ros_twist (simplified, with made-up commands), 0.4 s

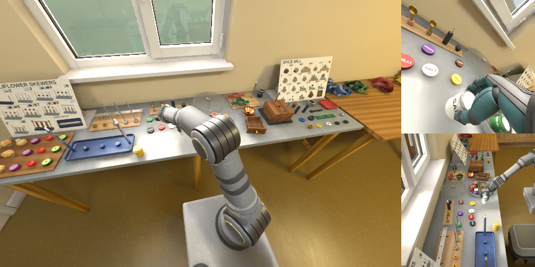R 545 139 89, 0 0 -100, 80 -60 0, 37, tips 12 13 105, 18 63 105, 3 63 105. Base. Camera 16 144 636, 64 -13 -75, -20 -98 0

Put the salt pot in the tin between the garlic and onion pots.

twist: {linear: {x: 0.005, y: -0.229, z: 0.020}, angular: {x: 0.00, y: -0.01, z: -0.49}}
gripper: {position: 0.022}
thumb: {thumb_x: 0.000, thumb_y: 0.000, thumb_z: 0.000}
index: {index_x: 0.000, index_y: 0.000, index_z: 0.000}
middle: {middle_x: 0.000, middle_y: 0.000, middle_z: 0.000}
cmd_vel: {linear: {x: 0.000, y: 0.000}, angular: {z: 0.000}}
